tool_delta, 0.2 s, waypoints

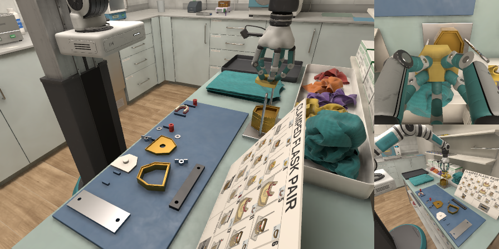R 255 264 683, -2 100 0, 99 2 12, 29, tips 0 -24 146, 22 -7 146, 12 16 146, -13 19 146, -19 -6 146. Base. Camera 496, -2 54 84, 100 4 0

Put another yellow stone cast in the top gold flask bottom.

R521525526500500499485t500513494i481502490m487488491r513484489l514509491
